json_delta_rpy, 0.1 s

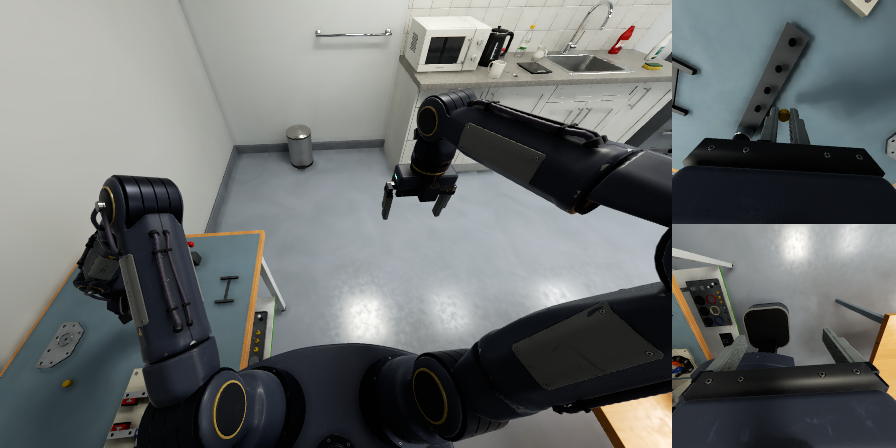R 394 -207 370, 0 0 -100, 0 -100 0, 110. L 342 517 55, 1 0 -100, -42 91 0, 15. Base. Camera 49 -6 774, 62 -5 -78, -8 -100 0

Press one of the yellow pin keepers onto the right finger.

{"left": {"position": {"x": -24.9, "y": -6.8, "z": 3.2}, "rotation": {"roll": 0.1, "pitch": 0.1, "yaw": 0.4}, "grip": 0.00}}
